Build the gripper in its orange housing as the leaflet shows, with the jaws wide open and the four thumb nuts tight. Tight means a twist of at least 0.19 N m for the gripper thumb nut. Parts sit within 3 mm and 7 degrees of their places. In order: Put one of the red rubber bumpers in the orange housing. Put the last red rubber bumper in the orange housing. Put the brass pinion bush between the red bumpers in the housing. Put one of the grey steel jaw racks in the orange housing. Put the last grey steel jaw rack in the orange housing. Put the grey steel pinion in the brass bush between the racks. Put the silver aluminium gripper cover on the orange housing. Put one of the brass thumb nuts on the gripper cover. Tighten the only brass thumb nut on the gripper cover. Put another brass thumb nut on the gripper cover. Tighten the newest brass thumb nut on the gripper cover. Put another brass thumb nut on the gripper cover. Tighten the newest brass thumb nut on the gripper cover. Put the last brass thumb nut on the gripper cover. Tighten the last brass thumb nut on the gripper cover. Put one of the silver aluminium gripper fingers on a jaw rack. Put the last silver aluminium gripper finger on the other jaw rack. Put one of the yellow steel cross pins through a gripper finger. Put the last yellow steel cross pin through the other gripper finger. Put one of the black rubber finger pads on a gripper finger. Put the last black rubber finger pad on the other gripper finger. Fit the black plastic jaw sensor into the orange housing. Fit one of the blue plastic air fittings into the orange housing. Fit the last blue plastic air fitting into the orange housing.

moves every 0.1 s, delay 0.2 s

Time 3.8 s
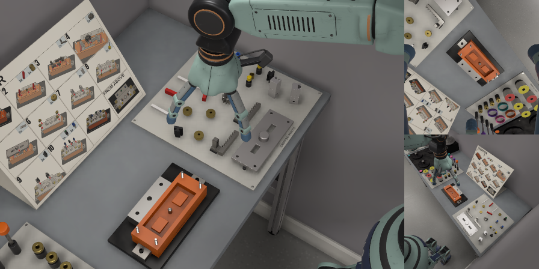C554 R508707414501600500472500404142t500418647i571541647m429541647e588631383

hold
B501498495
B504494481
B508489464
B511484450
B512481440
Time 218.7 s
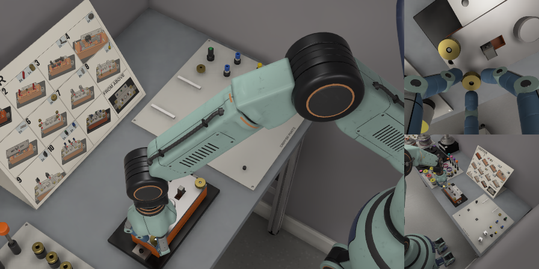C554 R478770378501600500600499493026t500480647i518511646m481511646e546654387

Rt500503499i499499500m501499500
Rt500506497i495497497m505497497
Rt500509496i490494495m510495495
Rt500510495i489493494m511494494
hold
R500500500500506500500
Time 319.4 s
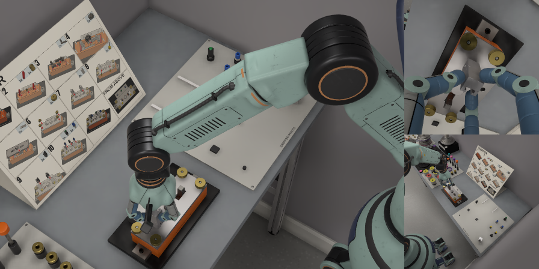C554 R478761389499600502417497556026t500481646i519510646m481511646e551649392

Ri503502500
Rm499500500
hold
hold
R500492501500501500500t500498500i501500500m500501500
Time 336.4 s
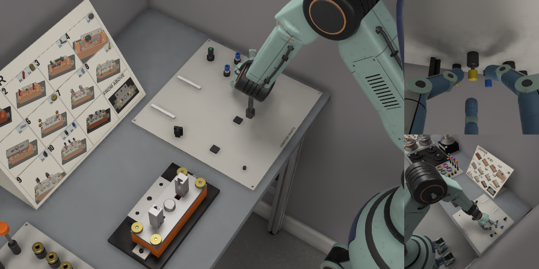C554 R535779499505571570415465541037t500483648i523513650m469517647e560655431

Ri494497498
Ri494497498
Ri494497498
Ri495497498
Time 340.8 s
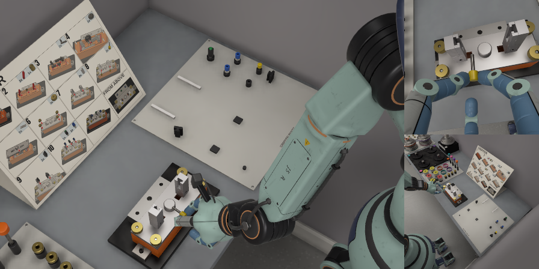C554 R494765382444574537581541542026t500489647i513509648m469517647e560642377

R496510502
R499503502500499500500
hold
R500500500
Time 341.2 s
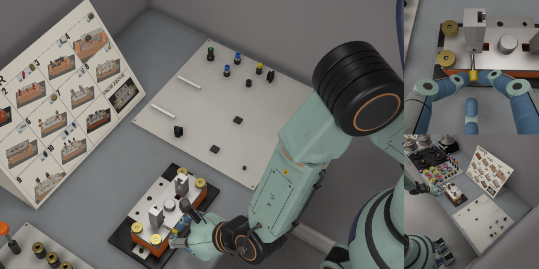C554 R491773381441572536577536553026t500489647i513509648m469517647e555647376

R499500500499501500500
R498500501496504500500
R496500503493506500500
R497500502495505500500
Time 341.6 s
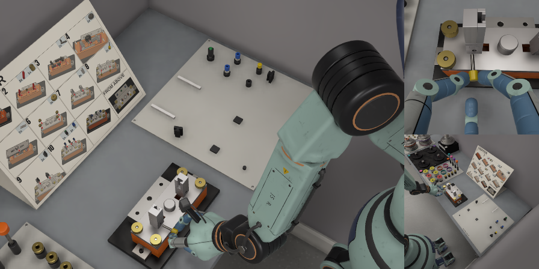C554 R490773381441573535577537552026t500489647i513509648m469517647e555646376

hold
hold
hold
R499500501
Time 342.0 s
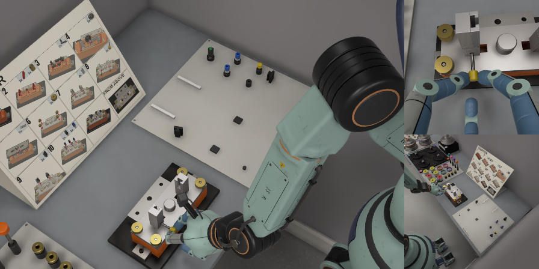C554 R490773381444575535580539545026t500489647i513509648m469517647e555646377

R498500501
R497500501
R497500502
hold
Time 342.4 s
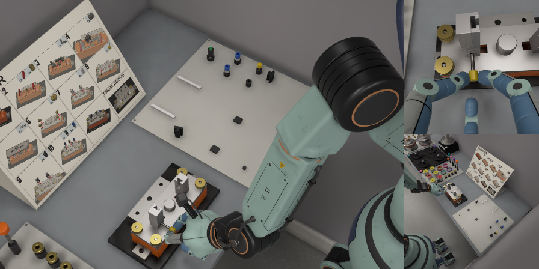C554 R489773382444575535580539545026t500489647i513509648m469517647e555646377

hold
hold
R499500501
R497500502
R496500502
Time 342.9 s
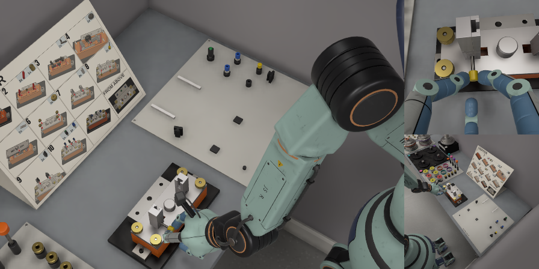C554 R488773382444575535580539545026t500489647i513509648m469517647e555646378

R496500502
R496500503
R496501503
R496501503
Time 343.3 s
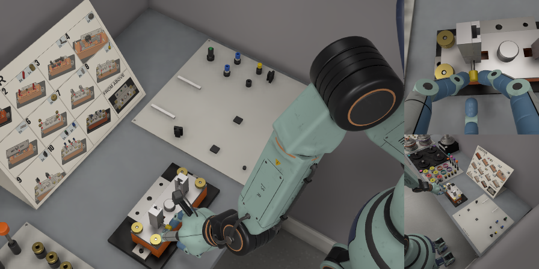C554 R487773383444575535580539545026t500489647i513509648m469517647e554647378

R496500503
R495500503t500498499
R495501503
R496501502t500497499
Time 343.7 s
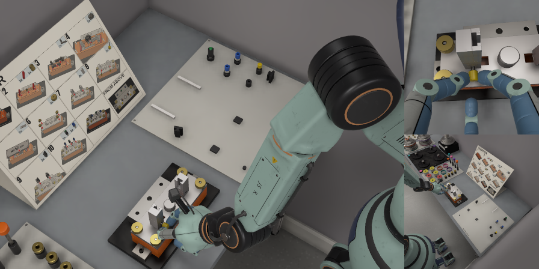C554 R485773384444575535580539545025t500489647i513509648m469517647e554647379

Rt500500499
Rt500502500
Rt500506500
hold
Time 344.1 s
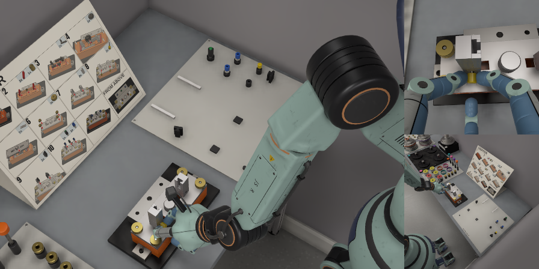C554 R484773385444575535580539545027t500486646i512508647m469517647e553648379

Rt500497499i503502500
Rt500497498
Ri504502500
Rt500496499i504501500
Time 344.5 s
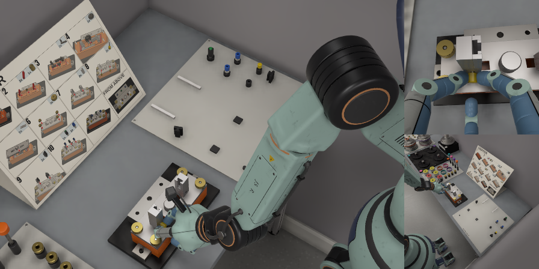C554 R484773385444575535580539545028t500486647i513509647m469517647e553648379

Rt500497500
Rt500498501i505501500
Ri505501501
Rt500500502i506502502
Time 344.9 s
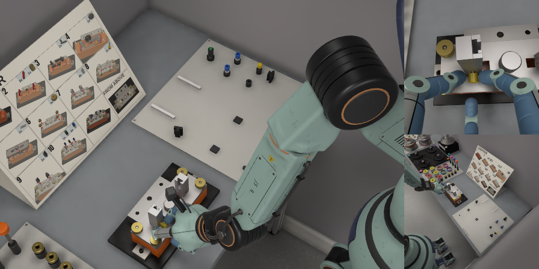C554 R484773385444575535580539545032t500482645i515510647m469517647e553648379

Rt500501501i500501501
Ri497500500
Rt500500499
hold
hold
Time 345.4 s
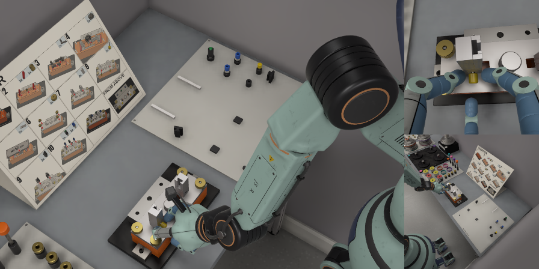C554 R484773385443575534580539545033t500483647i518512648m469517647e553648379

R503500499
R507500497
R509499496
R507499496
R504500498t500499500i501499499
